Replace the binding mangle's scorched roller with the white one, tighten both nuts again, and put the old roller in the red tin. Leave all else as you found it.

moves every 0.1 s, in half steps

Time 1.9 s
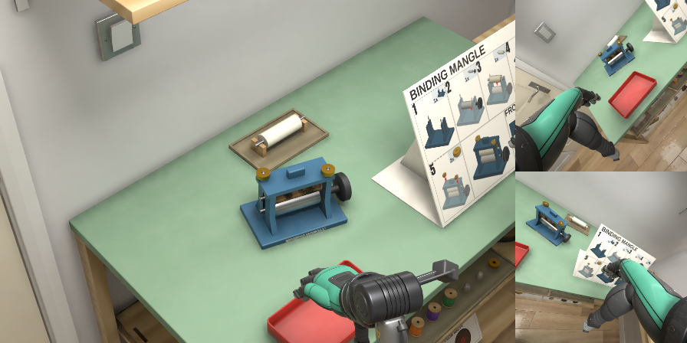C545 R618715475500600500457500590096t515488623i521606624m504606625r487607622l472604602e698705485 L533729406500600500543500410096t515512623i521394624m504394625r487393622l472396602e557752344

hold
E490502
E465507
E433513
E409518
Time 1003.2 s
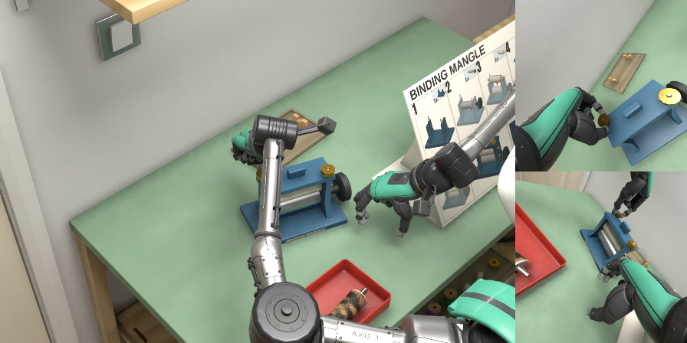C545 R562772490500600500413500550059t515510624i524584626m506584625r490540566l479539560e647706534 L504754507500600500530500405010t511471624i518436625m506456570r490459562l479460556e512724401

Li503518494
Lt500480496
Lt501480497i500518495
Lt502480497i498518495
Lt495497500i504503500
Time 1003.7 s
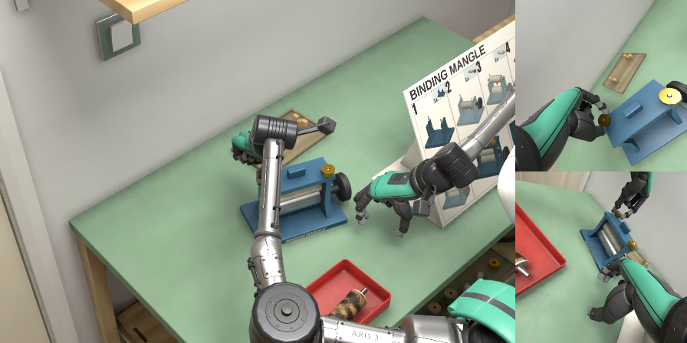C545 R562771490500600500413500550059t515510624i524584626m506584625r490540566l479539560e647706534 L504754507500600500530500405005t504467625i527440625m506456570r490459562l479460556e512724401

Lt493500499i504500499
Lt494501499i505499499
Lt499504500i500496500
Lt507507500i494493500
Lt513508500i487492500
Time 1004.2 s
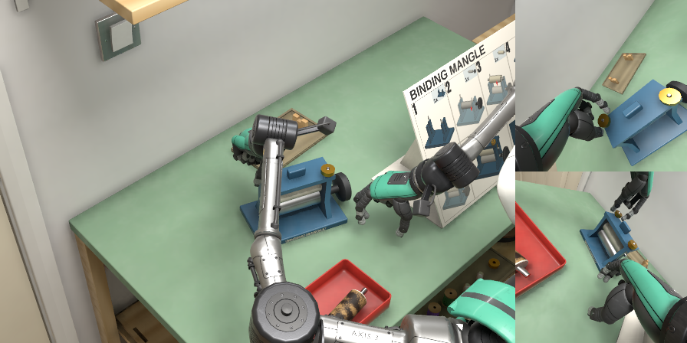C545 R562772490500600500413500550059t515510624i524584626m506584625r490540566l479539560e647706534 L504754507500600500530500405010t500470625i529436625m506456570r490459562l479460556e512724401

Lt514506500i486494500
Lt510500499i491501499
Lt505491498i497510498
Lt503483496i501517496
Lt498483496i502517496
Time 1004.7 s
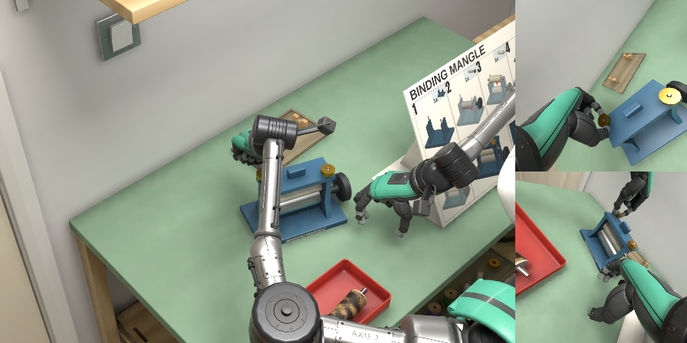C545 R562772490500600500413500550059t515510624i524584626m506584625r490540566l479539560e647706534 L504754507500600500530500405011t514471624i515436624m506456570r490459562l479460556e512724401

Li503516496
Lt498483495
Lt498482496i504516495
Li504517494
Lt497480495i504517494
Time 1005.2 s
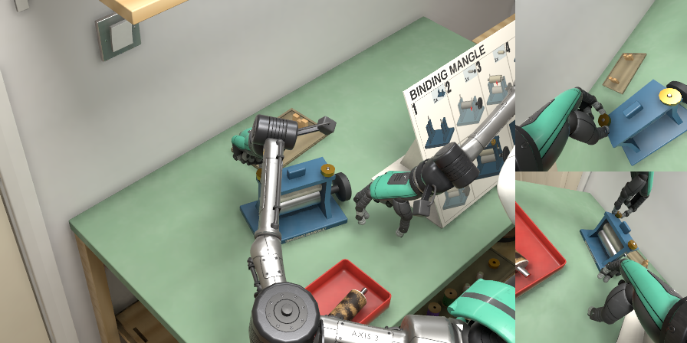C545 R562772490500600500413500550059t515510624i524584626m506584625r490540566l479539560e647706534 L504754507500600500530500405010t512471625i520436625m506456570r490459562l479460556e512724401

Lt498480495i503518494
Lt498479496i501518495
Li499519494
Lt492495499i503504500
Lt491497498i504502499
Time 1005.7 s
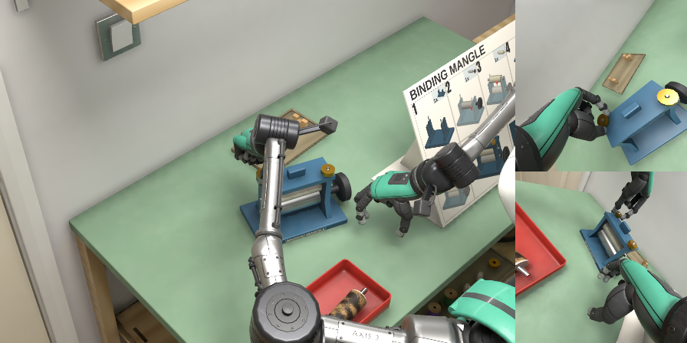C545 R562771490499600500413500550059t515510624i524584626m506584625r490540566l479539560e647706534 L505754507500600500530500405006t504469625i529442625m506456570r490459562l479460556e512724401

L496502500500500500500t491499499i504497500
Lt496500499i502496500
L500498500t504505500i496493500
Lt511507500i489492500
Lt515507500i486493500
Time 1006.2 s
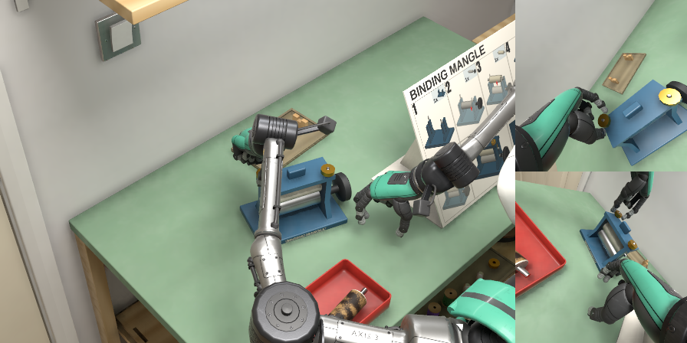C545 R562772490500600500413500550059t515510624i524584626m506584625r490540566l479539560e647706534 L504754507500600500530500405012t503472625i526434625m506456570r490459562l479460556e512724401

Lt511503500i489498500
Lt507495499i495507499
Lt503486497i500515497
Lt502482496i502518496
Lt498483495i502517495
hold
